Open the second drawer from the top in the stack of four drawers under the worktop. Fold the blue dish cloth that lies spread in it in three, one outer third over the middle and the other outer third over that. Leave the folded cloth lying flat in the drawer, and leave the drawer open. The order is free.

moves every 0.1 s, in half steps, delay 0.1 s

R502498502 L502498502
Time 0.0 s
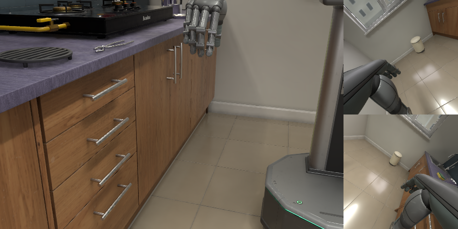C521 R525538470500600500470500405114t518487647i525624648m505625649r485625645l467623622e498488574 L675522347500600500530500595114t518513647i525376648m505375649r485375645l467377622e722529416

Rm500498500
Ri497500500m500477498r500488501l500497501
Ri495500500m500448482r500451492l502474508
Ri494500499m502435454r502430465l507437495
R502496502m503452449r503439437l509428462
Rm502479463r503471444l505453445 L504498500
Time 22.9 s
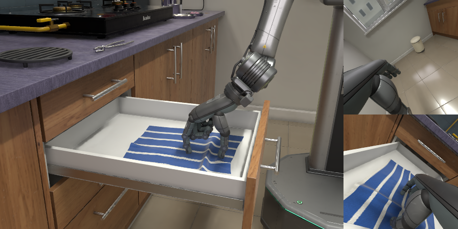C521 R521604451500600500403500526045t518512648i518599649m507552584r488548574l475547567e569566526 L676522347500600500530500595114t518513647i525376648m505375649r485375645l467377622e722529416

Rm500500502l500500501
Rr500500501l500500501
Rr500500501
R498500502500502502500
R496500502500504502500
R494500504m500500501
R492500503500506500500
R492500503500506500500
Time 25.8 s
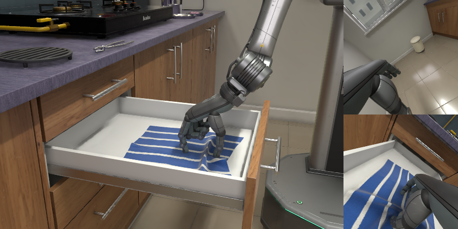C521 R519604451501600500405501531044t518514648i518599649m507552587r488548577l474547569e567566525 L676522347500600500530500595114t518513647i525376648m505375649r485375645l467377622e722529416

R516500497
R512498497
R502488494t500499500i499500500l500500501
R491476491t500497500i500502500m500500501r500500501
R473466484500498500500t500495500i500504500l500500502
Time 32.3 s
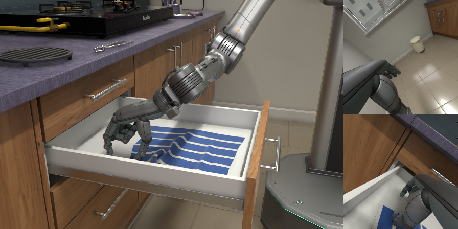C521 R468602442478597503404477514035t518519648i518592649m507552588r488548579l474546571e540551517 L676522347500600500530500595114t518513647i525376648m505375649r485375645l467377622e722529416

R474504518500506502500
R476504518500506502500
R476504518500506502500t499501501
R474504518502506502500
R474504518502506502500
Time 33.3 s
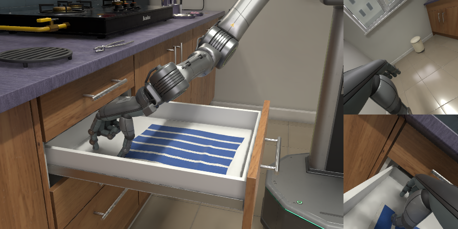C521 R457602447478598505405478522035t518519648i518592649m507552588r488548579l474546571e534546517 L676522347500600500530500595114t518513647i525376648m505375649r485375645l467377622e722529416

hold
hold
Rt500500499
R502504506
R504490504500500500500
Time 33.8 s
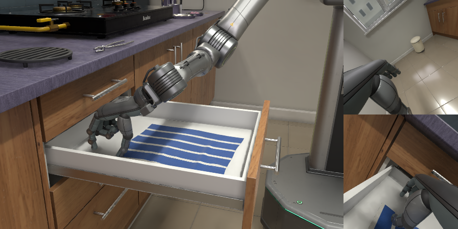C521 R456602448478597505405478522035t518519648i518592649m507552588r488548579l474546571e533546516 L676522347500600500530500595114t518513647i525376648m505375649r485375645l467377622e722529416

R506474502
R514458495498496494500
R527452490499494488500t500501500i500499500
R539462483497490482500t500504500i500496500
R548476480496488476500t500508500i500492500
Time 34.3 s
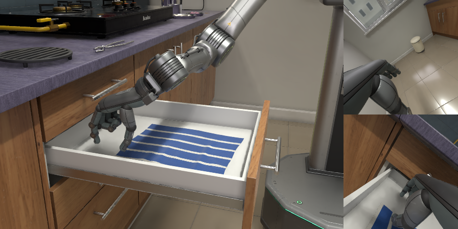C521 R460596447483598504404482520034t518520648i518591649m507552588r488548579l474546571e532545519 L676522347500600500530500595114t518513647i525376648m505375649r485375645l467377622e722529416

R550490478494488473500t500510500i500490500
R546496480494490475500t500507499i500492499m500500499r500500499
R531498484497492484500t500498500i500501500m500501500r499500500
R517498493499496492500t500499500i499500500m500501500r499500500
Rt500501501i500499501m500500501r500500501
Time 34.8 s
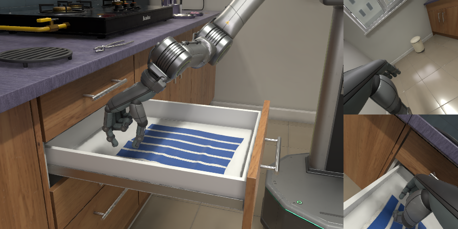C521 R469594442499600500401499513023t518527647i518583649m507552588r488548578l474546571e530544520 L676522347500600500530500595114t518513647i525376648m505375649r485375645l467377622e723529416

hold
Rt500504500i500496500r501500500
R500498500t499500500i500499500
R494506496500492500500t500501500
R489514487500482498500
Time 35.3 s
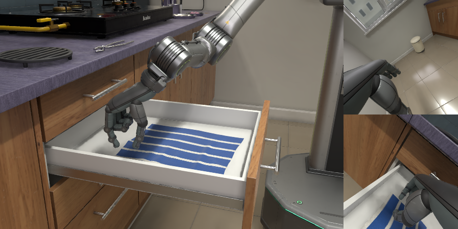C521 R470595442500600500401500512019t518530648i518581649m507552589r489548579l474546571e530544520 L676522347500600500530500595114t518513647i525376648m505375649r485375645l467377622e722529416

R483524483500474498500
R482530480498472500500
R483532483498476500500
R489532487498482500500
R495526492500488500500
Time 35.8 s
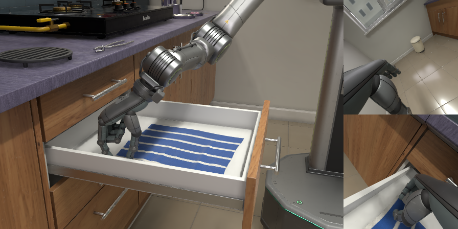C521 R466601438501600500400501494018t518530648i518581649m507552589r489548579l474546571e529543519 L676522347500600500530500595114t518513647i525376648m505375649r485375645l467377622e722529416

R498520498
hold
hold
R504506502i499502500
Rt500501500i499500500
R506506502t500504500i500497500
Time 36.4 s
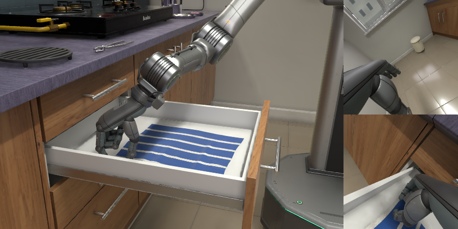C521 R465604437500600500401500490017t518531648i518580649m507552589r489548579l474546571e530544518 L676522347500600500530500595114t518513647i525376648m505375649r485375645l467377622e722529416

Rt500505500
R510506503i500496500
R512506503t500504500i500496500
R514506503t500504500i500496500
R512506505t500504500i501495500
R512506505t500504500i501495500
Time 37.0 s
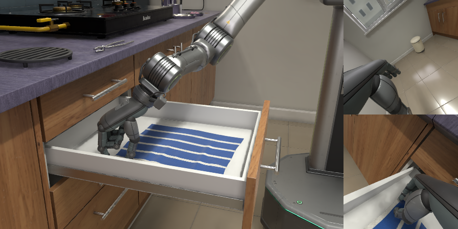C521 R466604437500600500401500490010t518537648i518577649m507552589r489548579l474546571e530544518 L676522347500600500530500595114t518513647i525376648m505375649r485375645l467377622e722529416

R512506505t500504500i501495500
R514506503t499504500i500495500
R514506503t499504500i500495500
R512508505t500503500i501494500
R510508505t501504499i501495499
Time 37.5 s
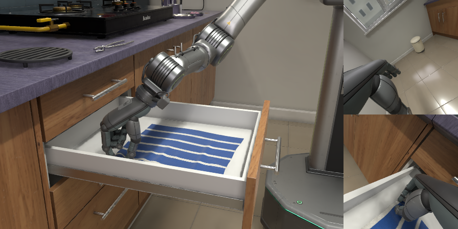C521 R468604437500600500401500490001t518543648i518572650m507552589r489548579l474546571e531545519 L676522347500600500530500595114t518513647i525376648m505375649r485375645l467377622e722529416

Rt502514496i503485495m500500497r499500497l501501498
R508506505t502522491i504477490m500500496l501501497
R508490503500504500500i503480492r500500496
R512474501500506504500t502518493i503481492m500500496r500500496l501500497
R514456497500508506500i503482493m500500496l501500497
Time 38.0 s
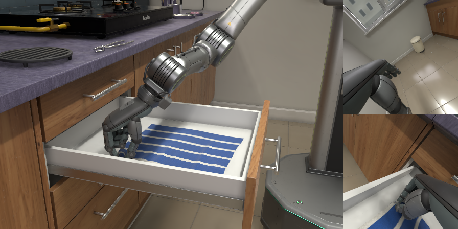C521 R469604438500600500400501491000t519548647i520565648m507552585r488548576l475547568e532546519 L676522347500600500530500595114t518513647i525376648m505375649r485375645l467377622e722529416

R514450497500508506500t502516494i503484493m500500496r500500497
R510462499500506504500t501515495i502485494m500500496r500501497l500500497
Rt501513495i502486495m500500496r500501497
Rt501512496i502487496r500501497l500501497
R502496500t501511496i502488496m500500497r500501497
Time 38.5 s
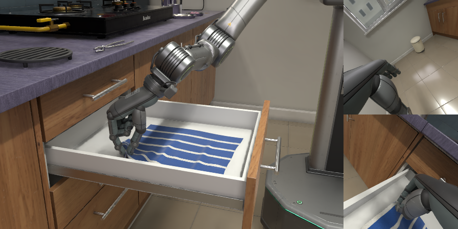C521 R471597437497600500400497495000t518548647i519565648m508552579r488548571l475547564e532546520 L676522347500600500530500595114t518513647i525376648m505375649r485375645l467377622e722529416

Rt501510496i502490496m500501497l500501498
Rt500508497i501492497r499501498
Rt500506498i501495498m500501498r499501498l500501499
Rt500507498i501493498r499502499
Rt500509498i501492498r500502499
R504496500i501492497
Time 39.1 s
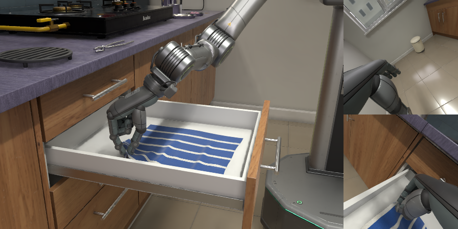C521 R471596437497600500400497495000t518547647i519565649m508553575r488550567l474549561e532546519 L676522347500600500530500595114t518513647i525376648m505375649r485375645l467377622e722529416

Rt500508498i501493498
Rt500506498i501495498
Rt500504499i501496499m500500501r500500501l500500501
Rt500503499i500497499m500499503r500499502l501499502
R506494498500502502500t500502500i500498500m500499505r500498504l501499503
R516486495499508508500t500501500m500499506r500498504l501498504
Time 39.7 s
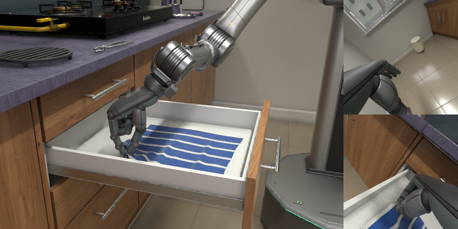C521 R471596437497600500400497496000t518547648i519566649m508553577r488550568l474549562e532546519 L676522347500600500530500595114t518513647i525376648m505375649r485375645l467377622e722529416

R531478488501514514500i500499500m500499505r500499504l501499504
R545476484501522518500i500498499m500500504r500499504l500499503
R554478478502526522500m500500503l500500503
R562488477504530524500m500500503r500500503
R564496475504532524500r500500502
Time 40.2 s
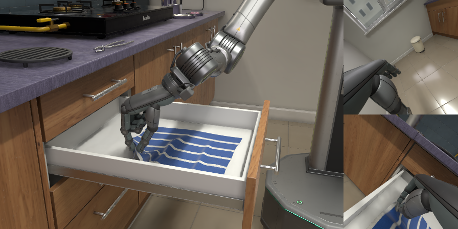C521 R479592434485599502402485510000t518547648i519566649m508552584r488548574l474547567e540550514 L676522347500600500530500595114t518513647i525376648m505375649r485375645l467377622e722529416

R564508475506532525500m500500502l501500501
R562518477506530525500
R558528479508528523500r500500501
R552530482506524521500i500499500l500499501
R541530485507518517500
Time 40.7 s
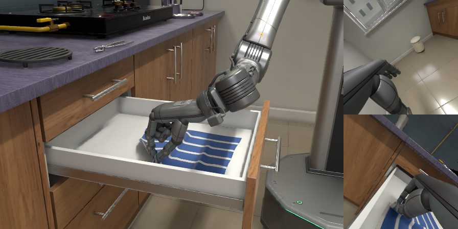C521 R491596429468594511411467531000t518547648i519566649m508552586r488548576l475547569e557554499 L676522347500600500530500595114t518513647i525376648m505375649r485375645l467377622e722529416

R531524490505512510500t500501500m500500501
Rt500496500i500503500r500500501l500500501
R506502498500504502500t500490500i499508500m500500502r500500502
Rt500488500i499510500l500500501
R500498502t500491500
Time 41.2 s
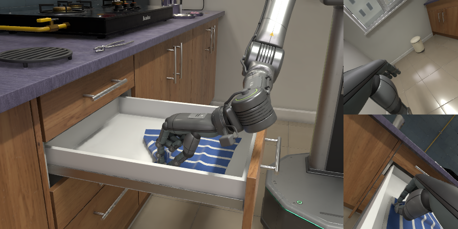C521 R496600427463592516416460537002t518541648i519571649m508552588r488548578l474546570e564553491 L676522347500600500530500595114t518513647i525376648m505375649r485375645l467377622e722529416

hold
hold
hold
hold
hold
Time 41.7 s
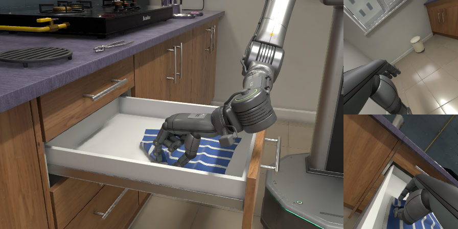C521 R496600427463592516416460537011t518535648i518576649m508552588r488548579l474546571e564553491 L676522347500600500530500595114t518513647i525376648m505375649r485375645l467377622e723529416

hold
hold
R500498502
hold
hold
R500498502
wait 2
R499484512498500498500
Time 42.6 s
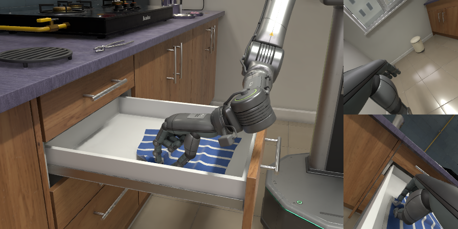C521 R496600427463592516416460537012t518535648i518576649m508552588r488548579l474546571e564553491 L676522347500600500530500595114t518513647i525376648m505375649r485375645l467377622e722529416

R496468524494502496500t500499500i500501500
R492460550491504493500t500496500i500505500
R490464571489506489500
R486478599487510487500
R483488615483510485500
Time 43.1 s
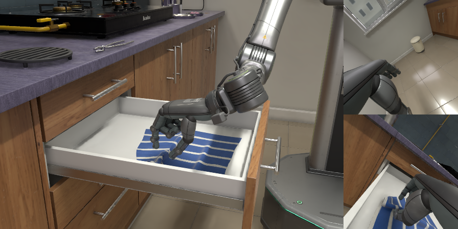C521 R495594437468594512415467541017t518531648i518580649m508552588r488548579l474546571e561556500 L676522347500600500530500595114t518513647i525376648m505375649r485375645l467377622e722529416

R480496629481512484500t500499500
R479498633481512482500
R479500635481512482500
R481500635483512483500
R481500633483512483500
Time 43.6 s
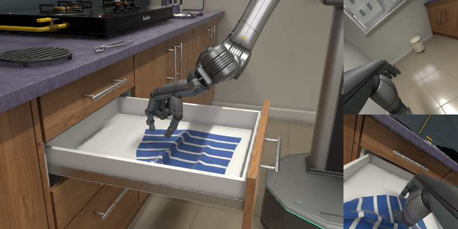C521 R490594465481598499416484552018t518530648i518581649m508552588r488548579l474546571e549559529 L676522347500600500530500595114t518513647i525376648m505375649r485375645l467377622e723529416

R482500627483510485500
R485500613485510485500
R488500593489508487500
R494498556493504491500
R498498526
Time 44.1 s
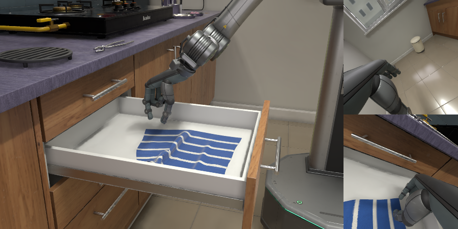C521 R487594489491599489420500559018t518530648i518581649m508552588r488548579l474546571e535549561 L676522347500600500530500595114t518513647i525376648m505375649r485375645l467377622e722529416

hold
hold
hold
R496508500500508500500
R490520499500514500500
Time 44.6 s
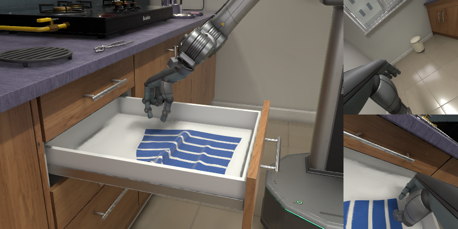C521 R487594491493599488420501560018t518530648i518581649m508552588r488548579l474546571e533547565 L676522347500600500530500595114t518513647i525376648m505375649r485375645l467377622e722529416

R488532497500518500500
R490536499502518502500
R492534499500514502500
R496530500500510502500
R498524500500506500500
